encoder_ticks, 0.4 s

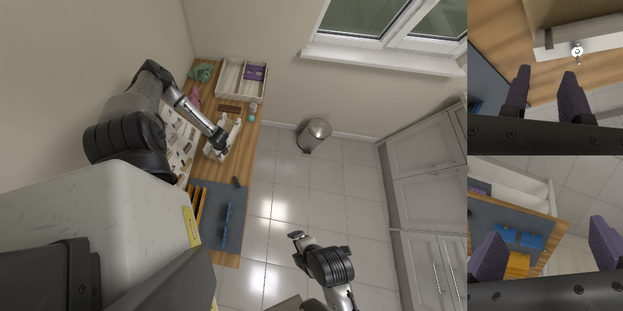R joints 49 39 -77 125 57 -96 81, 357 -130 1190, 0 0 -100, 0 -100 0, 94. L joints 3 69 -61 112 38 -53 -13, 227 390 999, 0 0 -100, 91 40 0, 34. Torso joints 764. Base. Head 70 69. Camera 179 53 1807, 12 34 -93, 94 -34 0
2605,2493,1177,3476,2692,952,2966,94,2081,2837,1356,3328,2483,1441,1902,34,764,0,0,2048,2845,2831

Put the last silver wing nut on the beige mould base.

2605,2493,1177,3476,2692,952,2966,94,2044,2751,1309,3431,2318,1318,1939,46,764,0,0,2048,2845,2831
